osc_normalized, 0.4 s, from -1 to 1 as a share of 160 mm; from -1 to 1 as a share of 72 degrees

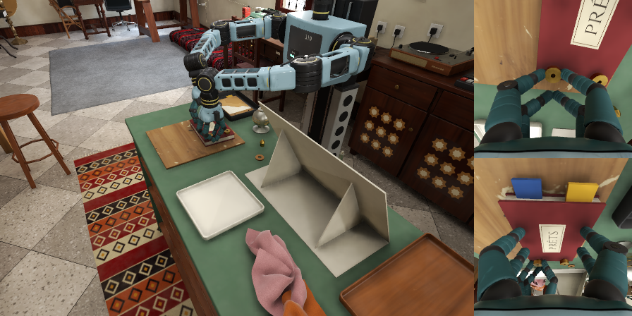R 538 -33 56, -1 40 -92, -100 -1 0, 80, tips 18 -49 131, 19 48 131, -19 48 132, -19 -48 131. L 575 96 51, 0 -1 -100, -99 -14 0, 18, tips 19 17 131, 19 -17 131, -19 -7 127, -19 6 127. Base. Camera 892 888 621, -37 -69 -62, -88 47 0

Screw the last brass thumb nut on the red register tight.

[0.000, 0.000, 0.000, 0.000, 0.000, 0.000, -0.40, 0.000, 0.000, 0.000, 0.000, 0.000, 0.000, 0.000, 0.000, 0.000, 0.000, 0.000, 0.000, -0.026, 0.000, 0.010, 0.001, 0.001, 0.154, 0.46, 0.001, 0.089, 0.014, -0.003, -0.104, 0.022, 0.000, -0.072, 0.019, 0.000, 0.075, 0.019, 0.000, 0.000, 0.000]
